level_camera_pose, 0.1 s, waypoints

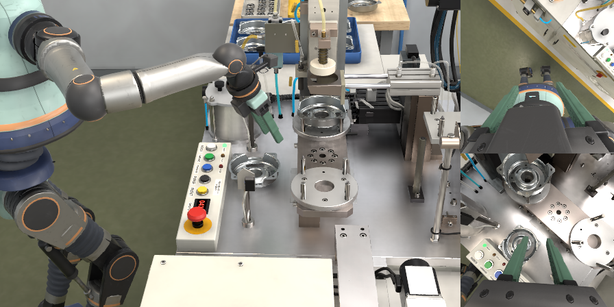R 49 778 1243, 36 91 22, 54 -1 -84, 38. L -370 545 1667, 0 100 0, 64 0 -77, 80. Camera 926, -3 55 83, 100 5 0
R512695561536591522554499416038 L407636667500600500564500423080

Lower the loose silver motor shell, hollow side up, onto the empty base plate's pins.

R513696562530591529571499430038
